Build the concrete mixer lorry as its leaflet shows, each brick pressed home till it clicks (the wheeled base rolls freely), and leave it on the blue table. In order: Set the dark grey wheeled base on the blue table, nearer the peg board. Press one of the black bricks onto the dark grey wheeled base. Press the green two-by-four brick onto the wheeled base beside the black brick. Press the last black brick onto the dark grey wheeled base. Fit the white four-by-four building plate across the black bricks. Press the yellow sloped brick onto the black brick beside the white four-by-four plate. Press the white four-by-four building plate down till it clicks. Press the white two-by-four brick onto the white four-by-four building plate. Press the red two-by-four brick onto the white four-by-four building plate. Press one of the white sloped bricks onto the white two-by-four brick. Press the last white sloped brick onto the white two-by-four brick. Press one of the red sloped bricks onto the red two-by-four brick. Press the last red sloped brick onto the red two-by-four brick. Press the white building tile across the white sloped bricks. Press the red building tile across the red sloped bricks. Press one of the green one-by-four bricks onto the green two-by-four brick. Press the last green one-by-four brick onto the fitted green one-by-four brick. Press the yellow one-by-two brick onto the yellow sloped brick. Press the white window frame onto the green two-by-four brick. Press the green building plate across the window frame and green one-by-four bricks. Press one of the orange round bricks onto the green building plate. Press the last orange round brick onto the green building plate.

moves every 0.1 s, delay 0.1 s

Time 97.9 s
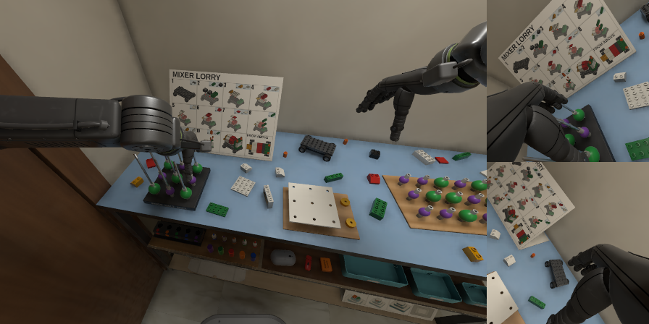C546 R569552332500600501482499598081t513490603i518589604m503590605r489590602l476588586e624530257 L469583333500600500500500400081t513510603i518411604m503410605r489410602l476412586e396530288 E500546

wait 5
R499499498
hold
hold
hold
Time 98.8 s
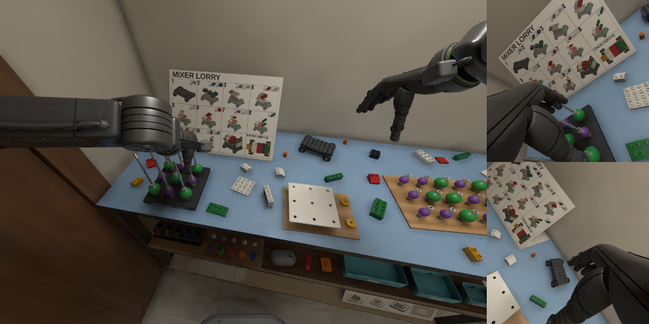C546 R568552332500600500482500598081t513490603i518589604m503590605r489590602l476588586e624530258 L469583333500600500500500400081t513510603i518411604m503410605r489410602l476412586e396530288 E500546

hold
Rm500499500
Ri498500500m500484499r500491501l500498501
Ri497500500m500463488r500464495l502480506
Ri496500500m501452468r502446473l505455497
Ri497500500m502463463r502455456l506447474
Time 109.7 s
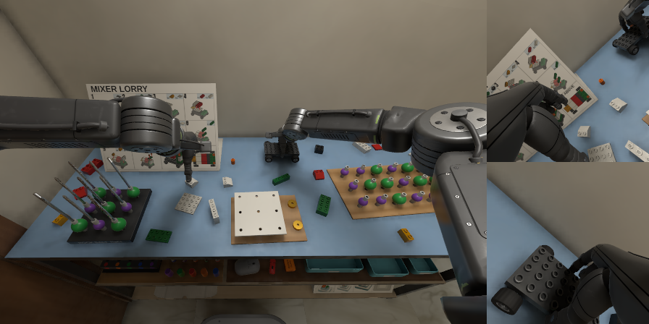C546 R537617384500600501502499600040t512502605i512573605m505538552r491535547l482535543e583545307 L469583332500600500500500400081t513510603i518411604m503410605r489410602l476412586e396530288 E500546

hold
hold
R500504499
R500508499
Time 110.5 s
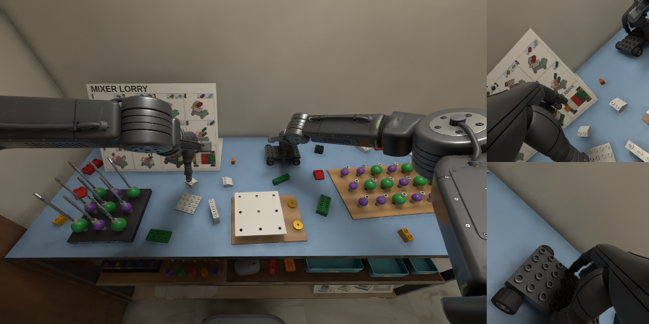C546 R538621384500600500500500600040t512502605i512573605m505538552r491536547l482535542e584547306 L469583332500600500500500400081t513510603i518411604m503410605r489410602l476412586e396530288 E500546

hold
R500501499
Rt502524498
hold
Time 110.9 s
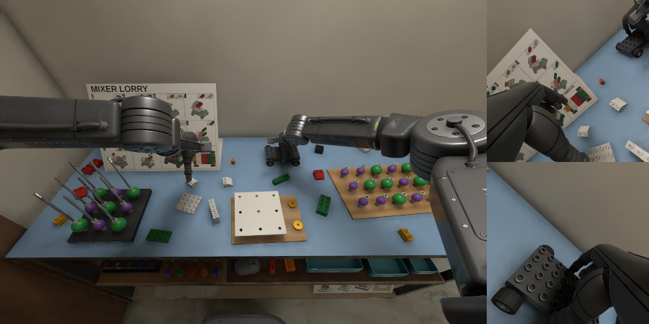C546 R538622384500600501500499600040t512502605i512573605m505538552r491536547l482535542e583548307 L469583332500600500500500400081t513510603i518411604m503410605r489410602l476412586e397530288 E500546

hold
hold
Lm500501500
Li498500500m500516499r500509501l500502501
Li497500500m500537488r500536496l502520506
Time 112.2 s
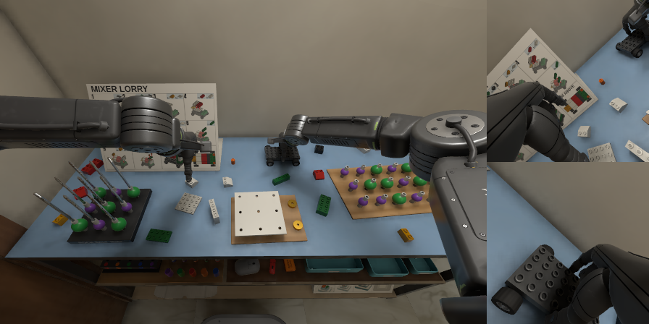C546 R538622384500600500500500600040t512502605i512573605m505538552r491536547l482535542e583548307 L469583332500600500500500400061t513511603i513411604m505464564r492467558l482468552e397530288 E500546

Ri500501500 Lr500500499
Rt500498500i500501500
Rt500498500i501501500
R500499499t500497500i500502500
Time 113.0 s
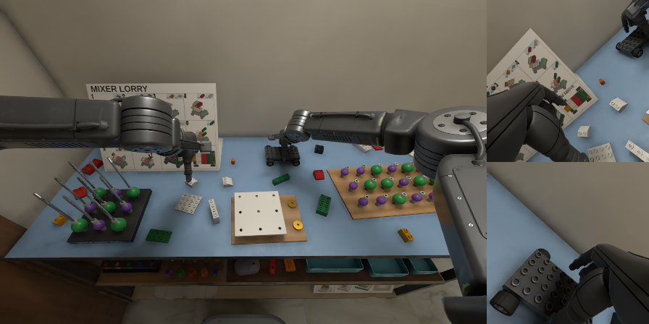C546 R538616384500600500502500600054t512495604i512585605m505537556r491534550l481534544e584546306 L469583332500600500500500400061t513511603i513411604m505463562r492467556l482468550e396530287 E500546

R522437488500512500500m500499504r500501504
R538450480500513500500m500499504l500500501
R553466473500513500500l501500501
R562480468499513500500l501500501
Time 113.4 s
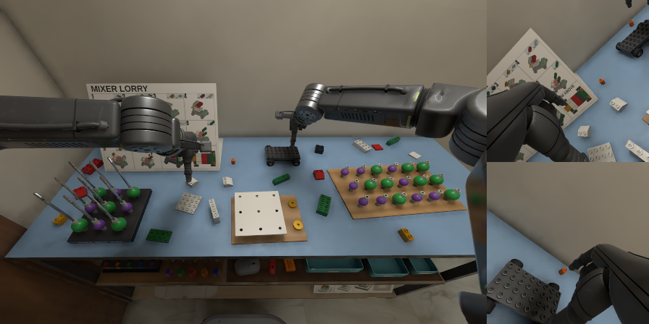C546 R545598381499600500514500599052t512495604i512584605m505537561r491535554l482533547e589535302 L470583332500600500500500400061t513511603i513411604m505463562r492467556l482468550e397530288 E500546

R566490466499513500500m500500501r500499501l500500501e546495464
R568496465499513499500l500500501e544498462
R568498465499513499500l500500501e542502460
R568499464499513499500l500500501
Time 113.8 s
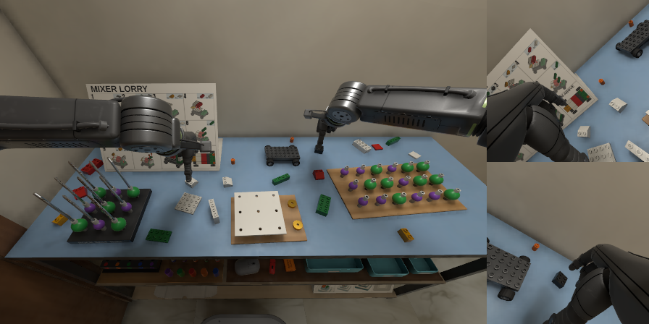C546 R563594372499600500526500597052t512495604i512584605m505537562r492534555l482533548e604532291 L469583332500600500500500400061t513511603i513411604m505463562r492467556l482468550e396530288 E500546

R568500464499513500500l500500501e540517456
R569500464499514500500
R569500465499514500500
R569500465499514499500l501500501
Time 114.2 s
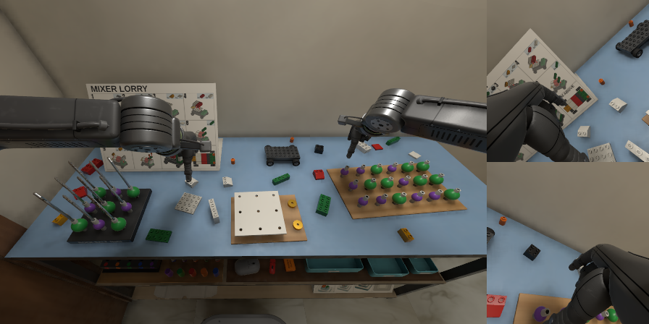C546 R586594360499600500541500591052t512495604i512584605m505537562r492534555l482533549e617536277 L469583332500600500500500400061t513511603i513411604m505463562r492467556l482468550e396530288 E500546

R569500465499513499500
R569500464500513499500
R569500464500513499500
R568500464500514499500
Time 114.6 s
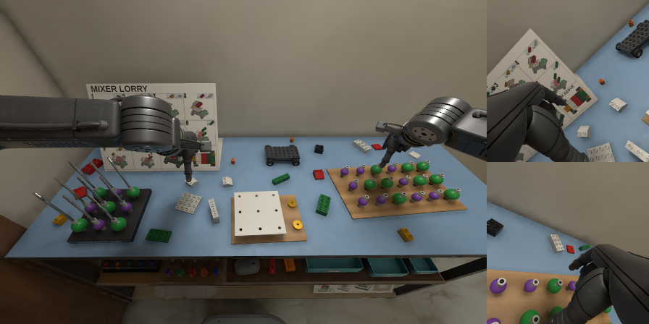C546 R608594350499600500553500585052t512495604i512584605m505537562r492534555l482533550e625542262 L469583332500600500500500400061t513511603i513411604m505463562r492467556l482468550e396530288 E500546

R568500465499514500500
R568500465499514500500
R568500465499513500500
R567500464500513499500
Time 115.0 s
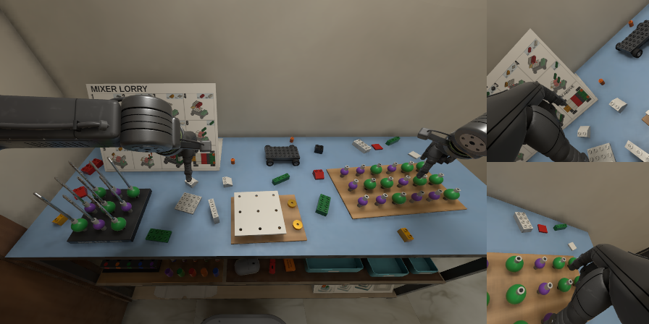C546 R629594340499600500565501576052t512495604i512584605m505537562r492534555l482533550e629549248 L469583333500600500500500400061t513511603i513411604m505463562r492467556l482468550e396530288 E500546

R567500464500513499500
R567500465500514499500
R567499465500514499500e499514480
R567499465500514499500e499514484
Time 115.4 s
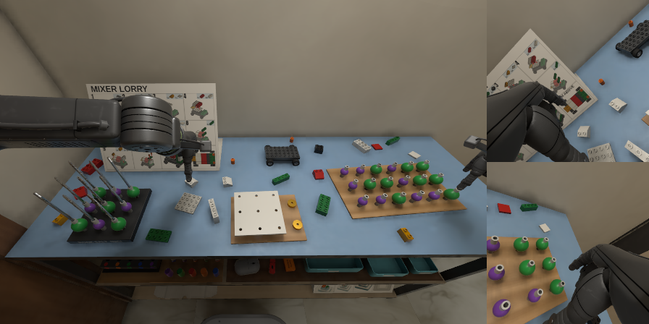C546 R650594329499600500575501566052t512495604i512584605m505537562r492534555l482533550e630554238 L469583333500600500500500400061t513511603i513411604m505463562r492467556l482468550e396530288 E500546

R567500465500513499500
R567501465500513499500
R566507466499513499500
R564515467499513499500
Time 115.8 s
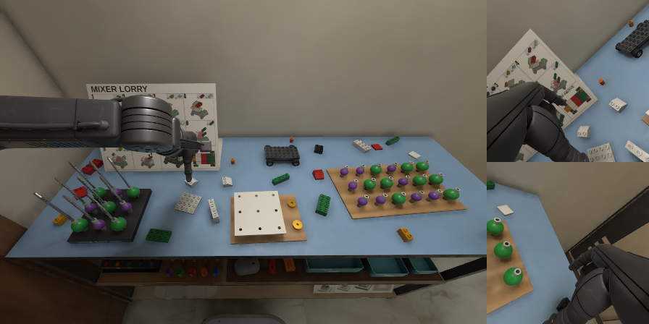C546 R669595320499600500583501556052t512495604i512584605m505537562r492534555l482533550e630558233 L469583333500600500500500400061t513511603i513411604m505463562r492467556l482468550e396530288 E500546

R555528471500513499500
R544541477500513499500
R529547484500512498500
R516545491500510498500
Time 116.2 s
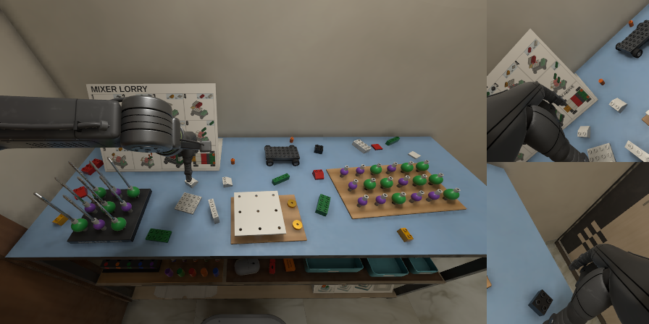C546 R688604310498600500590502543052t512495604i512584605m505537562r492534555l482533550e630558234 L469583333500600500500500400061t513511603i513411604m505463562r492467556l482468550e396530288 E500546

R506534495500507498500
R501520498
hold
hold
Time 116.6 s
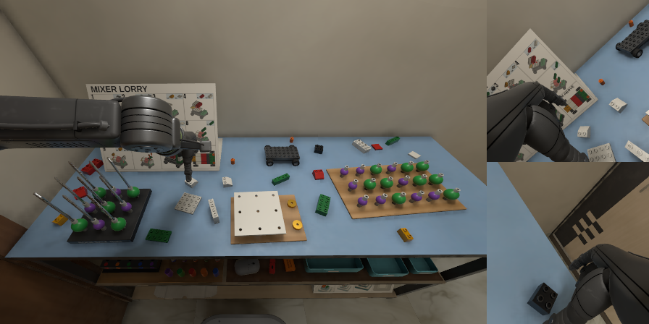C546 R691615309500600499593500536052t512495604i512584605m505537562r492534555l482533550e630557236 L469583333500600500500500400061t513511603i513411604m505463562r492467556l482468550e396530288 E500546

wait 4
R498498500
hold
hold
hold
R496506499501500500500t500504500i500497500
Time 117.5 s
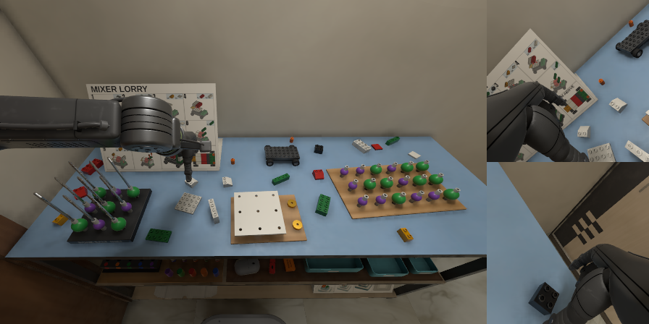C546 R691615309500600499593500536052t512495604i512584605m505537562r492534555l482533550e630557236 L469583333500600500500500400061t513511603i513411604m505463562r492467556l482468550e396530288 E500546

R495512500t500509500i500491500
R495513499t500512500i500489500
R496509500t500511500i500489500
R498511499t500503500i500498500
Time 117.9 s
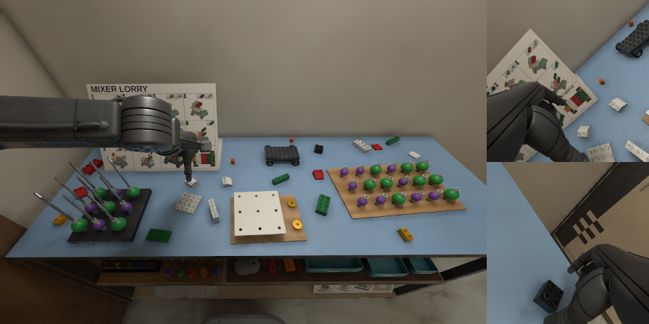C546 R690618309500600500593500536041t512503605i512576606m505537562r492534555l482533550e630557237 L469583333500600500500500400061t513511603i513411604m505463562r492467556l482468550e396530288 E500546

R498515499t501510500i501491500m500500498r500500499l500500499
R499516499t500502500i500498500m500500499r500500501l500499500
R499514499501501500500t501506500i501493500r500500499l500500499
Rt500498500i500501500m500500501r500500501l500500501
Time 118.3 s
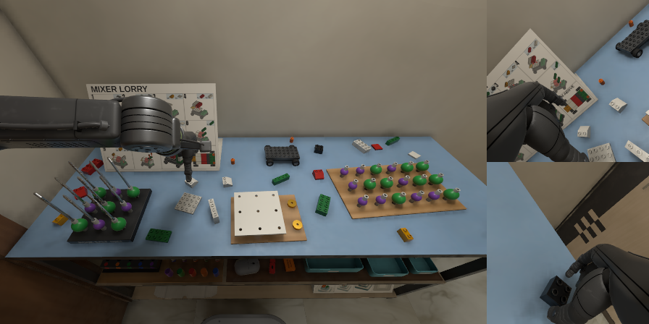C546 R689622309500600500593500536028t513512605i513567606m505537561r492534555l482533550e630557238 L469583333500600500500500400061t513511603i513411604m505463562r492467556l482468550e396530288 E500546

hold
R499500499500500500500
hold
hold
hold
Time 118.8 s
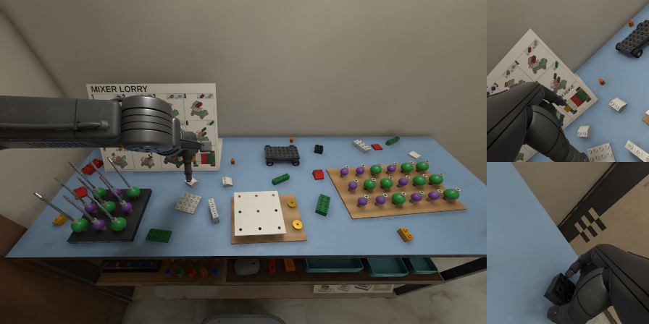C546 R690625309500600501594500535030t513510605i513568606m505537562r492534556l482533550e630556239 L469583333500600500500500400061t513511603i513411604m505463562r492467556l482468550e396530288 E500546

Rt500505500i499495500
hold
Rt500505500i500495500
Rt500505500i500494500
Rt500504500i500493500
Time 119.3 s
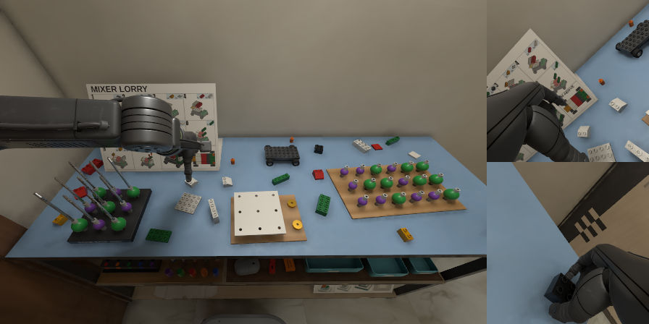C546 R690625309500600500594500535023t513514605i512564606m505537562r492534556l482533550e630556239 L469583333500600500500500400061t513511603i513411604m505463562r492467556l482468550e396530288 E500546

Rt500504500i500493500
Rt500505500i500493500
Rt500505499i501494499l500500499
Rt501512497i502487496m500500498r500500498l500500498
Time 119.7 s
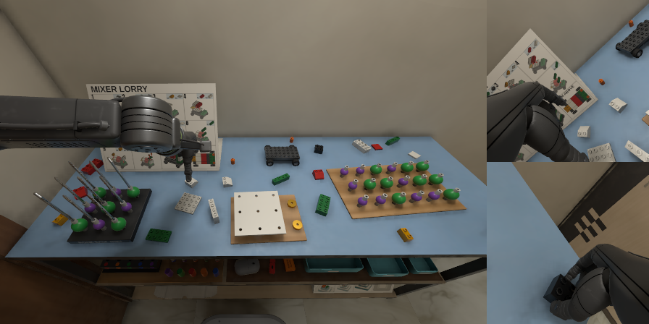C546 R690625309500600500594500535018t513517605i512558606m505537562r492534556l482533550e630556239 L469583333500600500500500400061t513511603i513411604m505463562r492467556l482468550e396530288 E500546

Rt502519494i503481493m500500497
Rt502521494i503481493r500500497l501500498
Rt502522494i503481493m500500497l501501498
Rm500500497r500500498
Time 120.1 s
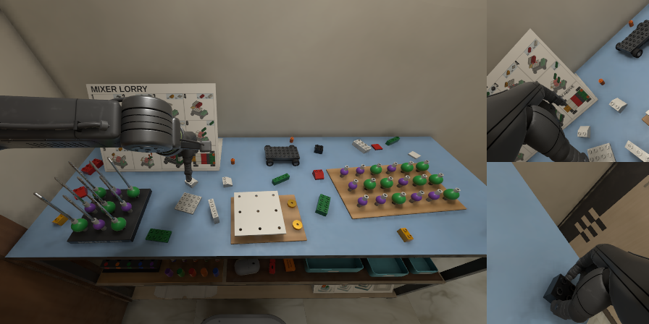C546 R690625309500600500594500535016t513518604i513557605m505537559r492534553l482533548e630556239 L469583333500600500500500400061t513511603i513411604m505463562r492467556l482468550e396530288 E500546

Rr500500498l500500498
Ri502481494m500500497r500500498l500500498
hold
Rm500500498r500500498l500500498
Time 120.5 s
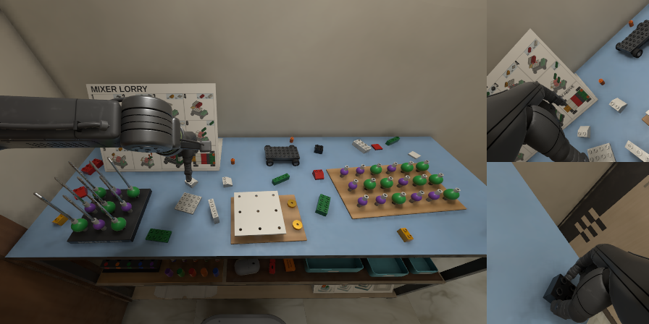C546 R690625309500600500594500535016t513518604i513557605m505537556r492534551l482534546e630556239 L469583333500600500500500400061t513511603i513411604m505463562r492467556l482468550e396530288 E500546

R499497499t502521494m500500498r500500498
R499494499
R499481499500499500500i503480493m500501498r500501498l500501498
R499461499500496500500
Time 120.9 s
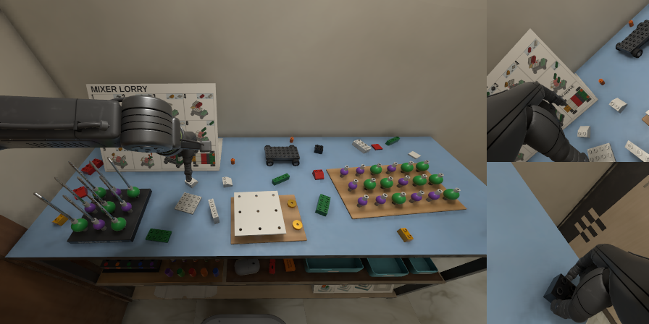C546 R690624309500600500594500535016t513519604i512557605m505537554r492533549l482534544e630556239 L469583333500600500500500400061t513511603i513411604m505463562r492467556l482468550e396530288 E500546

R493445500500493500500
R482439502500490500500
R467445505500489500500
R451458508500488500500r500501499
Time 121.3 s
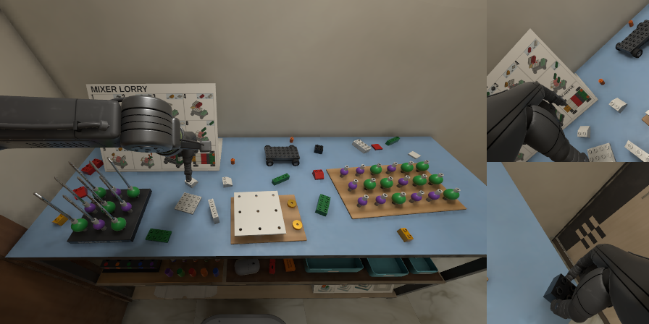C546 R687609310500600500591500542016t513519604i512557605m505538553r492534548l482535543e630558233 L469583333500600500500500400061t513511603i513411604m505463562r492467556l482468550e396530288 E500546

R439472511500487500500
R431484513500487500500
R428492513500486500500
R426497514500486501500
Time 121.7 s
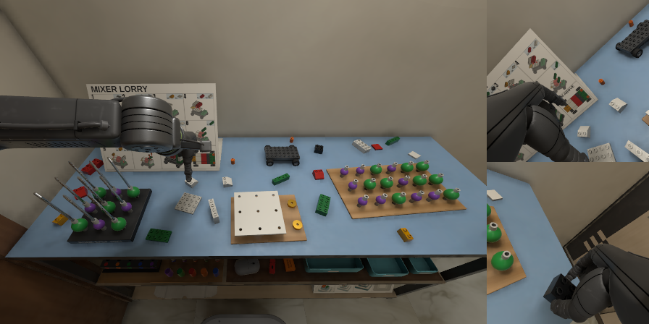C546 R672600313500600500585499552016t513519604i512557605m505538553r492535547l482535543e630559227 L469583333500600500500500400061t513511603i513411604m505463562r492467556l482468550e396530288 E500546

R426499514500486501500
R426499514500487501500e500501504
R425499514500487501500
R425499514500486501500
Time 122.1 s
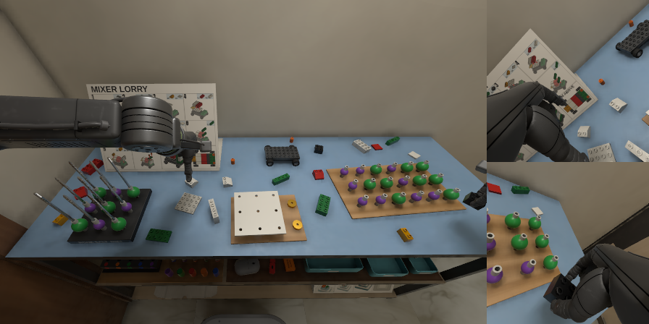C546 R647600318501600501576499565016t513519604i512557605m505538553r492535547l482535543e629560226 L469583333500600500500500400061t513511603i513411604m505463562r492467556l482468550e396530288 E500546

R425499514500486501500t501520494r499501500
R425499514500486501500
R426500515500486501500
R426500517500487501500
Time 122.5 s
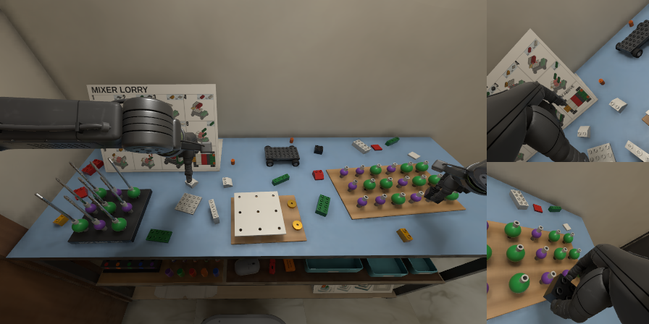C546 R624600323501600501566499575016t513519604i512557605m505538553r491536547l482535543e630558230 L469583333500600500500500400061t513511603i513411604m505463562r492467556l482468550e396530288 E500546

R428500521500487501500
R429500525500487501500
R431499530500486501500
R433499534500486501500
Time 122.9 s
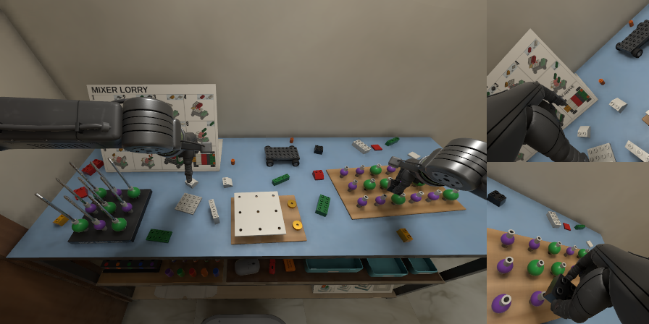C546 R603600330501600501555499584016t513519604i512557605m505538553r491536547l482535543e630553243 L469583333500600500500500400061t513511603i513411604m505463562r492467556l482468550e396530288 E500546

R437499539500486501500
R440499542500487501500e477478564
R442499546500487501500
R444499548500487500500
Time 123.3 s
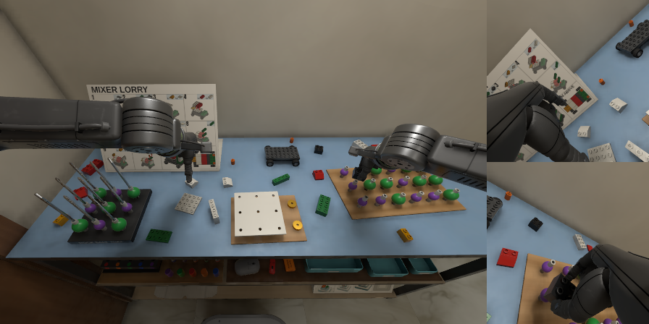C546 R583600342500600500542500591016t513519604i512557605m505538553r491536547l482535543e626546262 L469583333500600500500500400061t513511603i513411604m505463562r492467556l482468550e396530288 E500546

R445498549501487500500
R445498550501486500500
R446498550501486500500
R446499550501486501500
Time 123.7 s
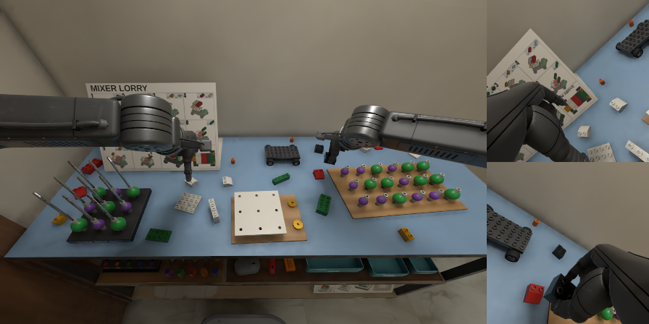C546 R566599357500600500529500596016t513519604i512557605m505538553r491536547l482535543e615540280 L469582332500600500500500400061t513511603i513411604m505463562r492467556l482468550e396530288 E500546

R446500550501487501500e452497546
R446503550501487501500
R449509548502487500500
R453518544502487500500
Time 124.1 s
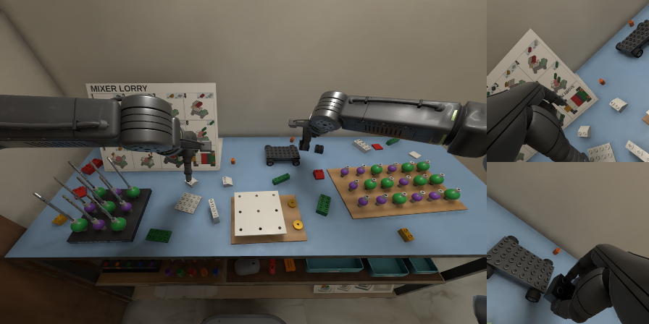C546 R550600373500600499515501599016t513519604i512557605m505538553r491536547l482535543e601539295 L469582332500600500500500400061t513511603i513411604m505463562r492467556l482468550e396530288 E500546

R463526535502489500500
R476532523501490500500
R487529512501493501500
hold
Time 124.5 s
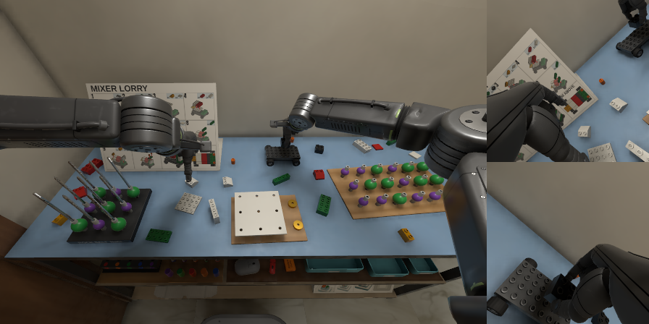C546 R538608383500600499503501600016t513519604i512557605m505538553r491536547l482535543e588544304 L470583332500600500500500400061t513511603i513411604m505463562r492467556l482468550e397530288 E500546

hold
R501503500
R501501499501500500500
hold
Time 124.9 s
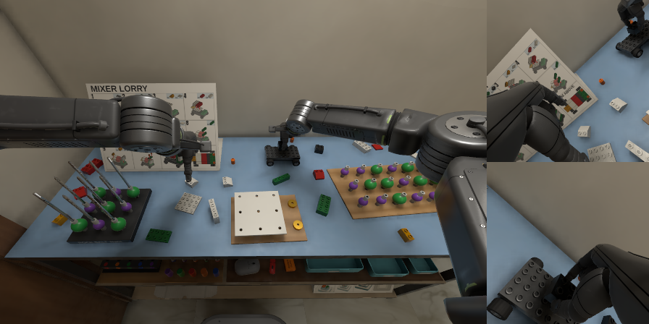C546 R538611384500600500500500600016t513519604i512557605m505538553r491536547l482535543e587548305 L469583332500600500500500400061t513511603i513411604m505463562r492467556l482468550e396530288 E500546

Rt500520495
hold
R501502499
R502506498501498500500
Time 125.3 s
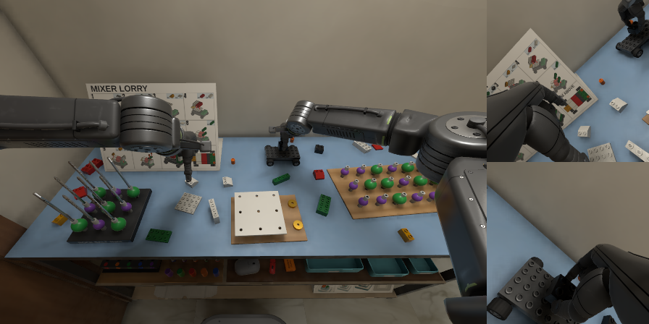C546 R538612384500600500500500600016t512518604i512557605m505538553r491536547l482535543e587548305 L469583332500600500500500400061t513511603i513411604m505463562r492467556l482468550e396530288 E500546

R503510498
R502510498
R502508499500499499500e497501501
R501506499
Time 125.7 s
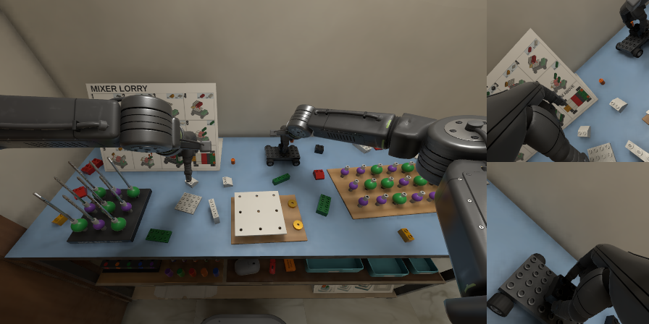C546 R538614384500600501498499600016t511518604i512557605m505538553r491536547l482535543e587549305 L469583332500600500500500400061t513511603i513411604m505463562r492467556l482468550e396530288 E500546

R500505499
R500506499t503521494
R500505499
hold
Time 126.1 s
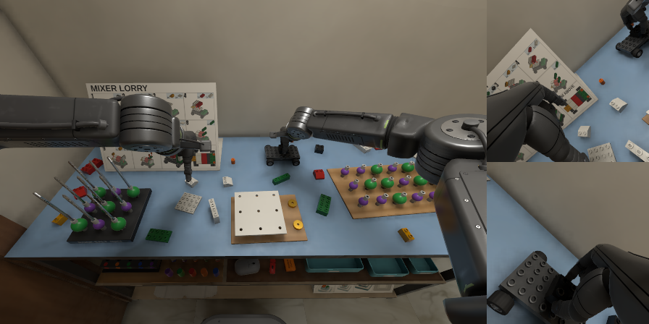C546 R539616384500600501498499600016t511518604i512557605m505538553r491536547l482535543e587549306 L469582332500600500500500400061t513511603i513411604m505463562r492467556l482468550e397530288 E500546

hold
hold
hold
R501502499
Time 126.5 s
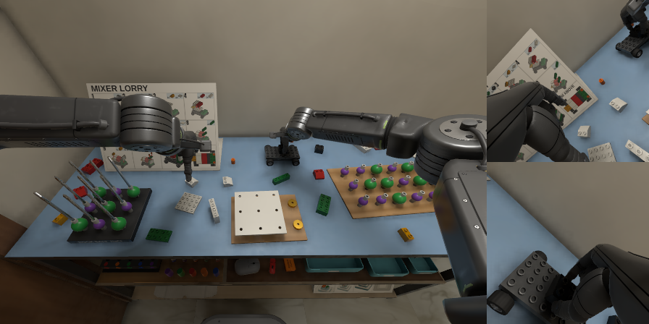C546 R538616385500600501498499600016t511518604i512557605m505538553r491536547l482535543e586549306 L469582333500600500500500400061t513511603i513411604m505463562r492467556l482468550e397530288 E500546

R501501499
R501498499
R501495499
R500491499
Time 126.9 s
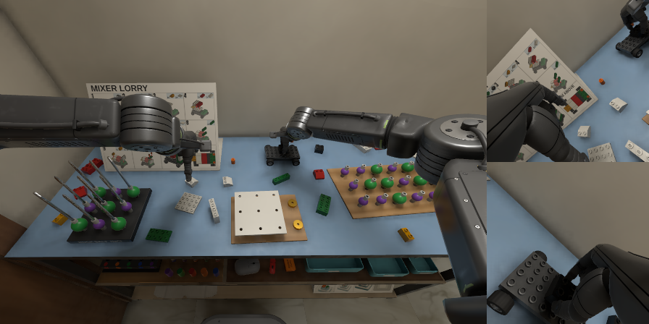C546 R539615384500600501498499600016t512518604i512557605m505538553r491536547l482535543e587549306 L469582333500600500500500400061t513511603i513411604m505463562r492467556l482468550e397530288 E500546

R500487498
R500488498
hold
hold
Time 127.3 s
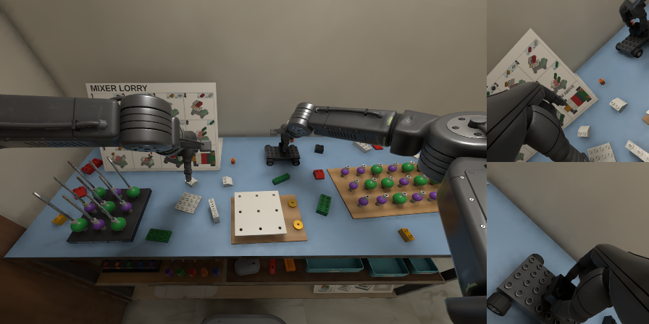C546 R539612384500600501498499600016t512518604i512557605m505538553r491536547l482535543e587548305 L469582332500600500500500400061t513511603i513411604m505463562r492467556l482468550e396530288 E500546

hold
R500499499
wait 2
Rt503520495i503481494
hold
R501500498
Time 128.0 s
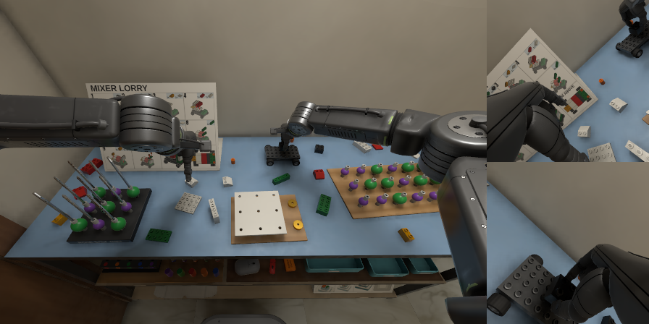C546 R539612384500600501498499600016t512518604i512557605m505538553r491536547l482535543e587547305 L469582332500600500500500400061t513511603i513411604m505463562r492467556l482468550e396530288 E500546

hold
hold
hold
hold
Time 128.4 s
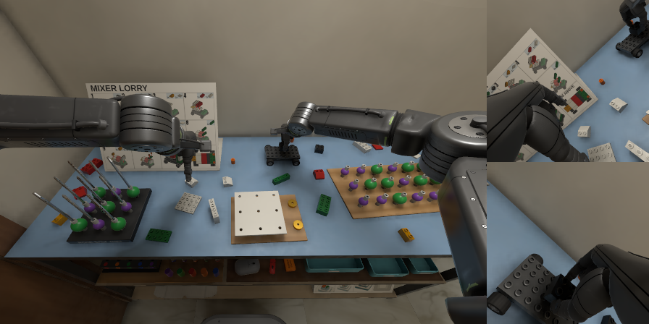C546 R539612384500600501498499600016t513518604i512557605m505538553r491536547l482535543e587547305 L469582332500600500500500400061t513511603i513411604m505463562r492467556l482468550e396530288 E500546

R499502499
R499505500
R499507500
R499507500
R499506499
